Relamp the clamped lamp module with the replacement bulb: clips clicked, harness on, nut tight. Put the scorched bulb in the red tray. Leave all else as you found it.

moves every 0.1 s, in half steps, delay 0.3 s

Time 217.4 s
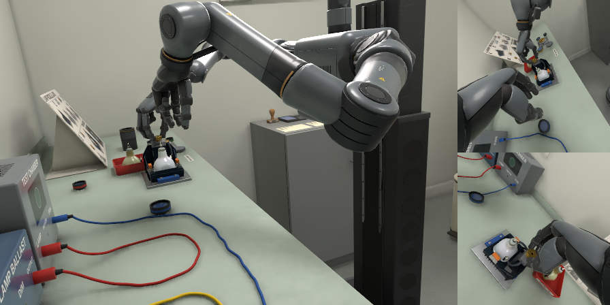C515 R445550502502600500414501448016t516530623i525564625m506562623r487542557e500490598 L472531444501600500557500418030t516477624i526430625m506429625r487459566e552528388

R498500500502618500500e456498399
R498500500502620499500e465488393
R498500500502600499500t503513496i499493498m500496498e481472405
R498498500504556499500t501502500i500499500m500499500
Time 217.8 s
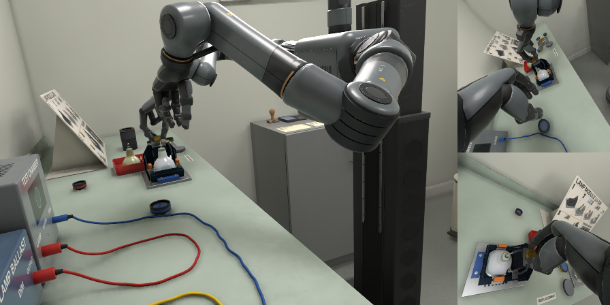C515 R445550501500600498408501539016t516530623i525564625m506562623r487542557e489490579 L472531444501600500557500418030t516477624i526430625m506429625r487459566e553528388

Rt500499500i500501500m500501500
Rt500499500i500502500m500501500
Rt500499500i500502500m500502500
R500500500t501499500i500503500m500503500
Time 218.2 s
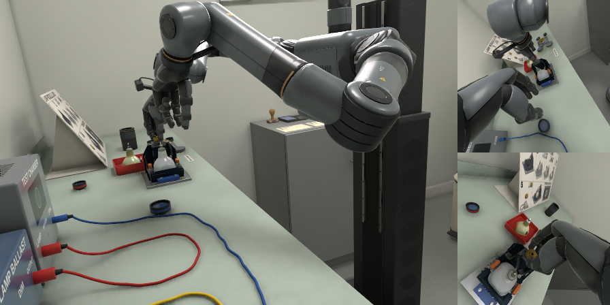C515 R445550501500600499443501582017t515530623i525564625m506563623r487542557e487486567 L472532443501600500557500418030t516477624i526430625m506429625r487459566e553528388

R500500500500500500500t501495500i500505500m500506501r500499503
Rt502494500r500499505
Rt501496500m500504501r500498506
Rr500499506
